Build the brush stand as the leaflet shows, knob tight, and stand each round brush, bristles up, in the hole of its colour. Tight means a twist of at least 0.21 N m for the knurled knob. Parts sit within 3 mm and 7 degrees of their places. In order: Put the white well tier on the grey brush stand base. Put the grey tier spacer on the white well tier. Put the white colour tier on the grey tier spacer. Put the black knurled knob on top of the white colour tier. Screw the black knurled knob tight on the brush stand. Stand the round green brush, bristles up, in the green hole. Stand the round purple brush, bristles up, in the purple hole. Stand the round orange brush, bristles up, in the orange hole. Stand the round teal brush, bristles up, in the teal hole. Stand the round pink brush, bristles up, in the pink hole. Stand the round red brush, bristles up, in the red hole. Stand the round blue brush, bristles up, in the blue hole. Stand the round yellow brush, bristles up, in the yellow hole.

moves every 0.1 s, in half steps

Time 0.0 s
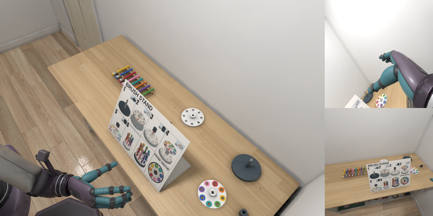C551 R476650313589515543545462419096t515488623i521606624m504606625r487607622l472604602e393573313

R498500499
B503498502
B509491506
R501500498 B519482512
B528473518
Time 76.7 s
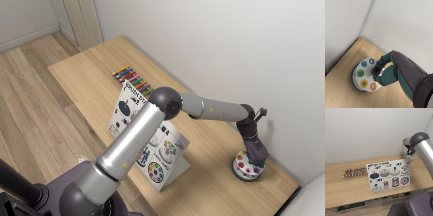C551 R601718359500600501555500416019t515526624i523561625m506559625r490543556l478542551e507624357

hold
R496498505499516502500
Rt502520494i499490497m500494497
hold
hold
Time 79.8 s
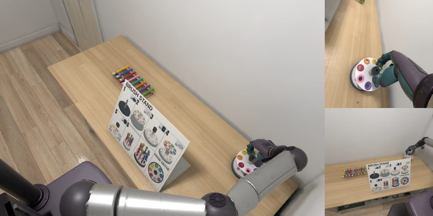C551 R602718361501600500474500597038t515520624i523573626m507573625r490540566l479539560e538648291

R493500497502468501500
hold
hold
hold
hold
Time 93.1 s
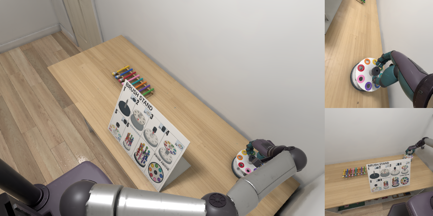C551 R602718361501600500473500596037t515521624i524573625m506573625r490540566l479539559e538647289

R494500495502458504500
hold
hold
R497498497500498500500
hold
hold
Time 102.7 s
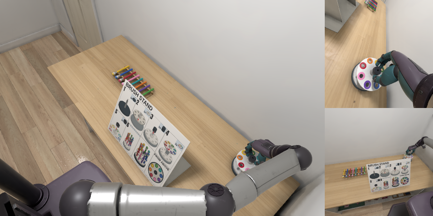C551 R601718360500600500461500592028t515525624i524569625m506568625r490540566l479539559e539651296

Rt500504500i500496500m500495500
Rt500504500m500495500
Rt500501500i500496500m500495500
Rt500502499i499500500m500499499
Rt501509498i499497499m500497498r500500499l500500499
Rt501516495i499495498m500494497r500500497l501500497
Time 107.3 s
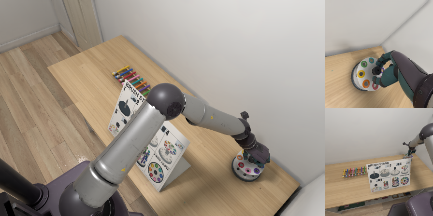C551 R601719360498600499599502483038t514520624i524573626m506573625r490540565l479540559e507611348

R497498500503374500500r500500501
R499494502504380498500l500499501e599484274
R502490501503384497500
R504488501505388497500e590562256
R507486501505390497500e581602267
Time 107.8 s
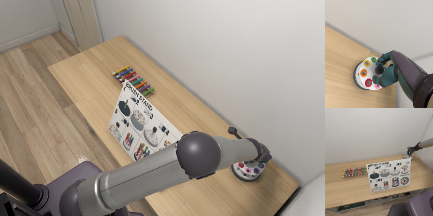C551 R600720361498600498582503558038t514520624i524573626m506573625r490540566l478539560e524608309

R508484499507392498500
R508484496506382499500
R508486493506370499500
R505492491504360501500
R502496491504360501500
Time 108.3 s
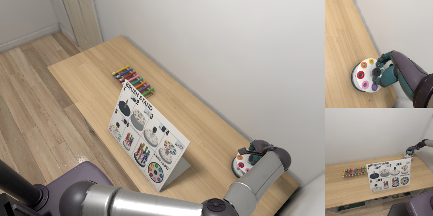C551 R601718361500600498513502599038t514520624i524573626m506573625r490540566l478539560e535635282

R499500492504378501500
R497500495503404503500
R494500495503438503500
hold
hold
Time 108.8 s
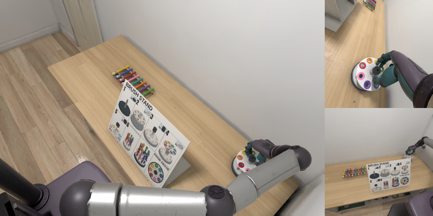C551 R602719361501600500462500593038t514520624i524573626m506573625r490540566l478539560e539651295

hold
hold
hold
Rt501505500i500495500m500495500
hold
Rt500505500i500494500m500495500
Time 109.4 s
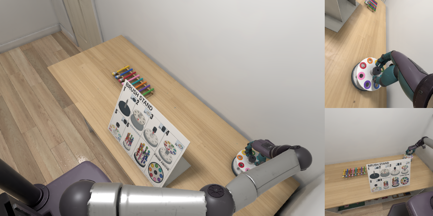C551 R601719360500600500461500592031t515524624i524569626m506569625r490540566l478539560e539651296

Rt500504500i500494500m500495500
Rt500504500i500494500m500495500
Rt500504500i500494500m500495500
Rt500499500i500500499m500495500
Rt500499500m500497500
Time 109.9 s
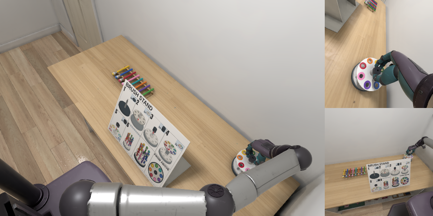C551 R601718361500600500461500592022t515527625i524564626m506563626r490540566l478539560e539651296

Rt500507499i499494499m500498499l501500499
Rt501513497i499491498m500495497r500500497l501500497
R498498499500504500500t501513496i499491498
R498498499500518500500t501512497m500494498r500500497l501500497
R497498497500540500500r500500497l501501497
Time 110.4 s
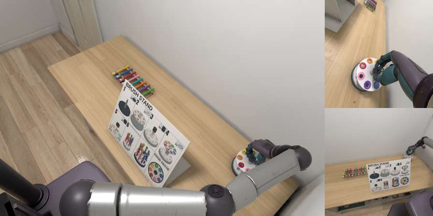C551 R601719361500600500463500593019t515529624i525563626m507562625r490540563l479539557e539651295

R497498497500574500500m499495498
R497498497500604500500t502512497i498492498r500500497l500500498e478420403
R497498497500628500500t503514496i498491497m499494497r500501497l500500498
R494500498501638498500t503516495i498490497m500493497l500500498
R493500499501632498500t503517495i498489497r500501498l500501498
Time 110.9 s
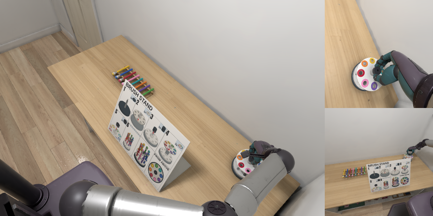C551 R601719360499600498526502596019t514528624i524563625m506561625r490541559l479540553e535635281

R491500498501622498500r500501498
R491502498501612498500l500501499
R493500497501608498500
R494500498500604497500t506517495r500501499l500501499e418410722
R494500498498604499500
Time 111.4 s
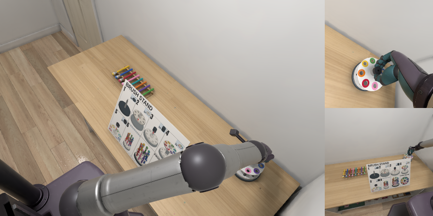C551 R601719360499600500586501551018t512529624i525563626m506562625r490542557l478541551e524608307

R494500498498608499500e403486731
R496498499498614499500
R494498501497624497500
R495498503496636499500i497488496r499501500e427578670
R495498503496644499500
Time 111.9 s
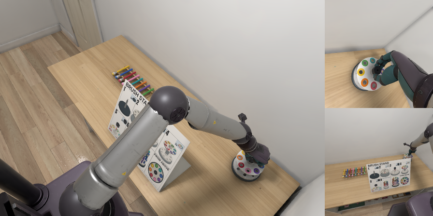C551 R601719360498600501597502478018t515529624i525563626m506561625r490542556l478542551e508610346

R496498505496644499500
R493498505496628499500m500495498
R493498505496600499500
R493500505497568500500
R495500503497538500500
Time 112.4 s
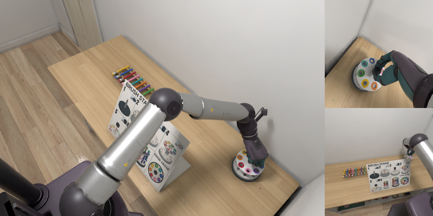C551 R601719360500600500553500415019t514529624i524563626m506561625r490543556l478542551e508627358

R495500503499518502500
hold
Rt505515496i498489497m500495499
Rt505517495i498488496m499494498
hold
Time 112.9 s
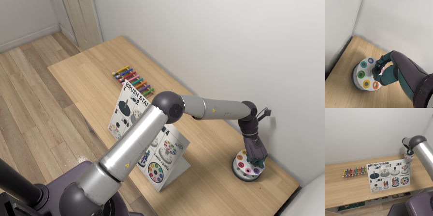C551 R601719360500600500546500411019t515529624i524564626m506562625r490543556l478542551e509630358

Rt502508498i499493498m500497499
R497500500500496500500t499500500i500499500m501500500
R499500502502494501500t500498500i500502500m501502500
Rt500496500i500504500m500504500
R497500500502488501500t500491500i500509500m500510500r500499502l500499501
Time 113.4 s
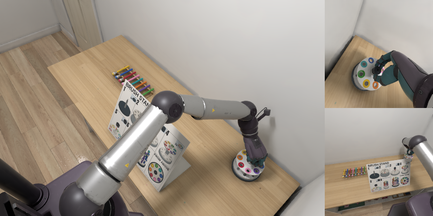C551 R600719361499600500547500412024t514527624i524567626m506565625r490543556l478542551e509629358

R498500499500476500500t500493500i499509499m500511499r500500504l501497503
R500498497500450500500t500496500i499505499m500507499r500498505l501498505
R501498496500418500500i500500499m500501500r500499503
R501498496500388500500t501500500r500500502
R498498496501366498500i500499500r500500502l500500502
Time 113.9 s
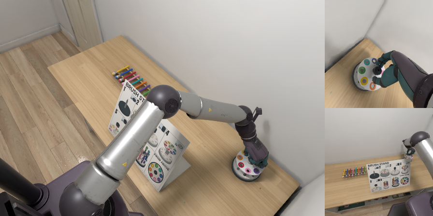C551 R601719361499600500575501434038t514520624i524573625m506574625r490541562l478539556e505621357

R497498497501360498500
R497500497501364498500r500500502l500500502
R497498500503370500500r500500502
R499498502503378500500l501500502
R502492501504384498500e602500263
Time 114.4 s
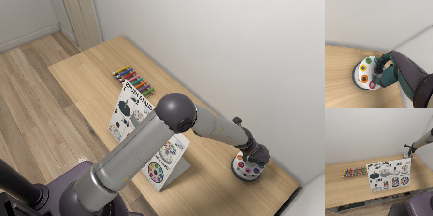C551 R600720360497600498599503516038t515520624i524573625m506573625r490541565l478539558e515606332

R503488500505390497500r500499501e595538255
R504486501505392497500e586578261
R506486499505392497500r500499501e574614279
R508486496507390498500
R508486493506378499500
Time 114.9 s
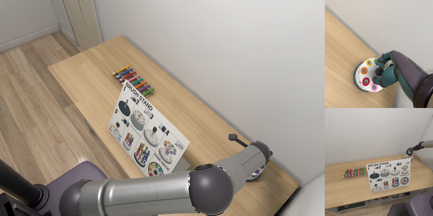C551 R600720362499600498563502578038t515520624i524573625m506573625r490540566l479539559e530619290

R506488492506366499500
R505492491504360501500
R502498491506366502500
R498500493505388504500
R494502495505418504500
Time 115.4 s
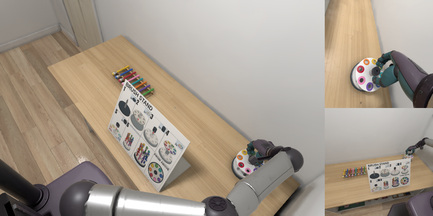C551 R602719361501600499482501598038t515520624i524573625m506573625r490540566l479539559e538647288

R493500497502450504500
hold
hold
R497498497500496500500
hold
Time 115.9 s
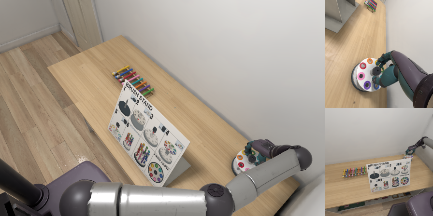C551 R601719361499600500461499592038t515520624i524573625m506573625r490540566l479539559e539652296

hold
hold
Rt500504500i500496500m500495500
hold
Rt500504500i500496500m500495500
Rt500504500i500496500m500495500
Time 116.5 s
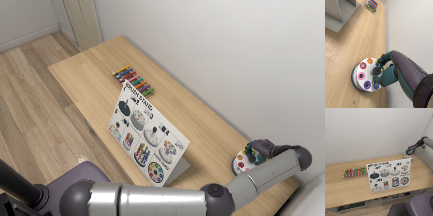C551 R601719361499600500461499592030t515524624i524569625m506568625r490540566l479539559e539652296

Ri500496500m500495500
Rt500504500i500496500m500495500
Rt500499500i500496500m500495500
Ri500496500m500499500
R496498499500504500500t500502500i500501500
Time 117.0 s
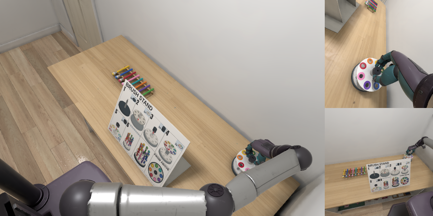C551 R601719361499600500461499592023t515525624i524564625m506563626r490540566l479539559e539652296

R497498497500520500500t501512498i499497499m500495498r500500499l500500499
R497498497500542500500t501519495i499493498m499491497r500500497l500500497
R498498499500572500500t502520494i499491497m499490496l501500497
R498498499500594500500t503520493i499491497m499490495r500500497e480432404
R497498497501602498500t503521493i498491497m500489495r500500497l501501497
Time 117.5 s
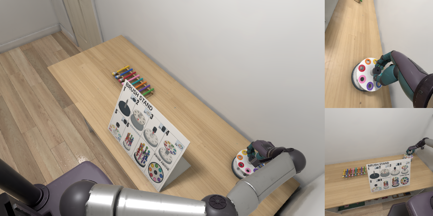C551 R601719361499600500490500599019t514528624i524563625m506561625r490540563l479539557e537645286

R496498499501596498500
R496498499501576498500r500500497l500500498
R496498499501556498500t504521493i499491497r500501497l500500498
hold
hold
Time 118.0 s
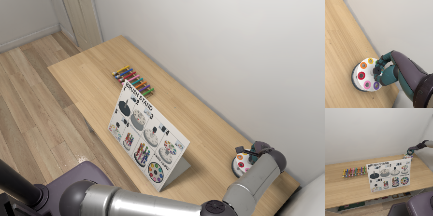C551 R601719360500600500538500593019t513528624i524563625m507562625r490541558l479540553e533632280

Rt506521493r500501498l500501499
hold
R497498500500502500500
Rt507521493r500501499l500501499
hold
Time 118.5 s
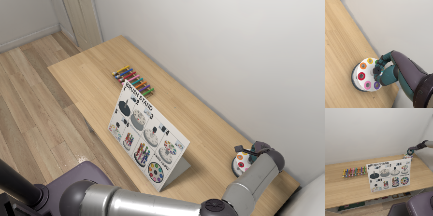C551 R601719360500600500540500592019t513528624i524563625m507562625r490542557l478541552e533631280

hold
R496498499500514500500
R496498499500530500500
R496498499500542500500
R496498499500548500500
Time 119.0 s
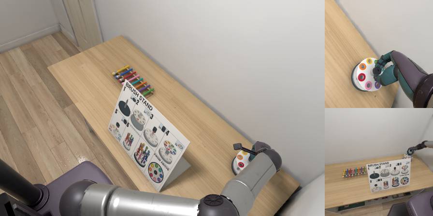C551 R601719360500600500550500587019t514529624i524563625m507562625r490542556l478542551e532626282

R494498501500550500500
R494498501500550500500
R494498501500550500500t508521493r499501499
R496498499500550500500
R496498499500550500500
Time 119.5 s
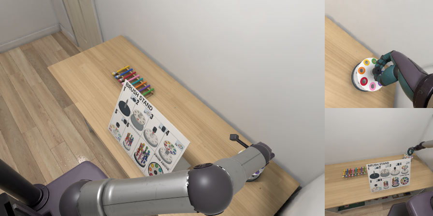C551 R601719360500600501575500566019t513529624i524563625m507563625r490543556l478542551e528613295

R496498499498550499500
R496498499498552499500
R497498500498550499500t510521493m499486494
R497498500500538500500
hold
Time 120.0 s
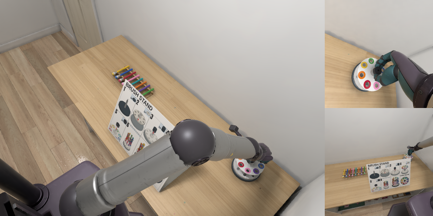C551 R601719361500600501592500540019t514529624i524562625m507564625r489543556l478542551e520605317

hold
R497498497
R498498499500500500500
hold
hold
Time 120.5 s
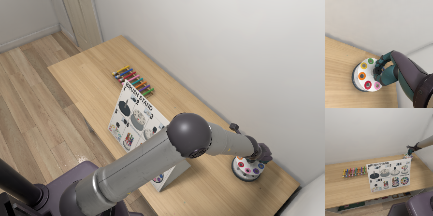C551 R601719361500600501593500537019t514529624i524562624m507564625r489543556l478542551e519605319

hold
hold
R498500499500518500500
R497500497500534500500t510521493
R497500497500548500500
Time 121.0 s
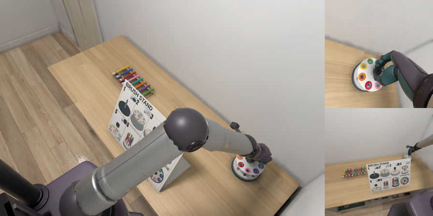C551 R601719361500600501596500529019t515529624i524562624m507564625r489543556l478542551e518605323

R497498497500554500500
R497498497500556500500
R497498497500554500500
R498498499498540499500
hold
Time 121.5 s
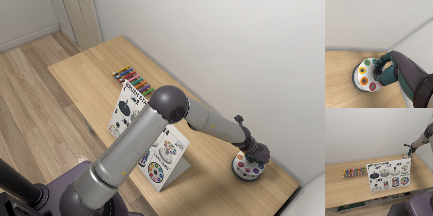C551 R601719361500600501600500498019t515529624i524561624m507564626r489543556l478542551e509608343

Rm498484493
R498498496500506500500
hold
hold
R497498497500514500500
R498498499500526500500
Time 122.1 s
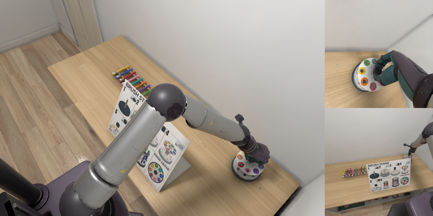C551 R601719361501600501600500494018t515529624i524562624m505563625r489543556l478542551e507609346

R498498499500536500500
R498498499500540500500
R498498499500540500500
R500498497500540500500
R500498497500530500500
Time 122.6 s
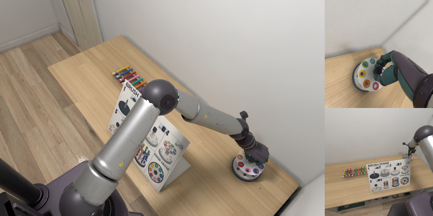C551 R601719361501600501596500471018t513529624i525561624m505563625r489543556l478542551e503614355

hold
R498498496t513521493
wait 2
Rt510516495i498494498m500489495
R498496496t504505499i499498500m500496499
Rt500499500i500501500m500501500
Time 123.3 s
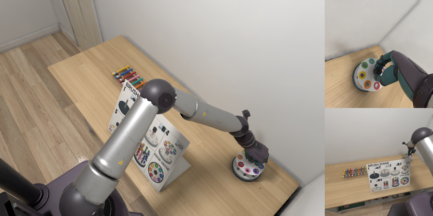C551 R601719361501600501594500465019t513529624i525561625m506564626r489543556l478542551e502616357

Rt500497500i500503500m500503500
R498490496t500495500i500505500m500504500
R498480496t502492500i500509500m500508499r500498504l500499504
R498460499t502495500i499509500m500506499r500499504l500499503
R498442499i499505501m501503500r500498507l501498506
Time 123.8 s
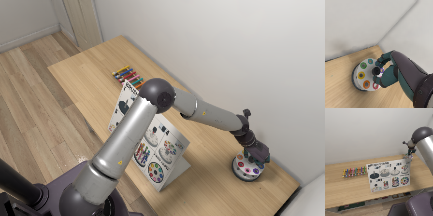C551 R601716360501600501593500464036t514521624i525571625m506572625r490542559l478541554e501615357

R498428499r500500504l501499503
R500422500r500500503l500500503
R500430497t501500501r500500502l500500502
R501442498r500500502
R500462497
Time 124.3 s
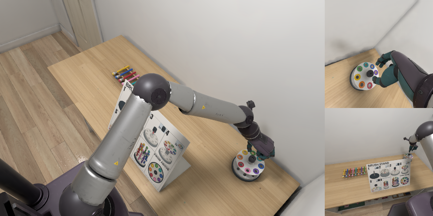C551 R601703361501600501593500464037t515521624i524573626m507573626r490541564l478539558e498607354

Rr500500501l501500501
Rr500499501
hold
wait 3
R500500497
R501500496
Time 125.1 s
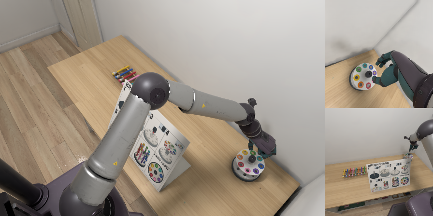C551 R601701361501600501593500464037t515521625i524573626m507573626r490540566l479539559e497606353

hold
hold
hold
hold
B500503500
B500513500
